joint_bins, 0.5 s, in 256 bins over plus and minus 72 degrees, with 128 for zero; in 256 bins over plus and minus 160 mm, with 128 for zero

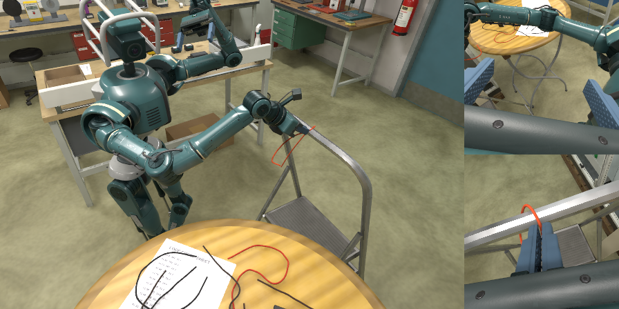R joints 93 30 -63 72 -101 64 4, 677 -110 448, 66 48 -58, 59 -80 1, 4. L joints 96 34 -19 119 -67 87 4, 262 67 615, 19 -89 -41, -94 -4 -34, 110. Torso joints 479. Camera 649 -896 974, -19 74 -64, 97 26 1

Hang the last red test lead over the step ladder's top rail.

128 130 128 130 128 129 128 60 128 128 128 128 128 128 128 255 128
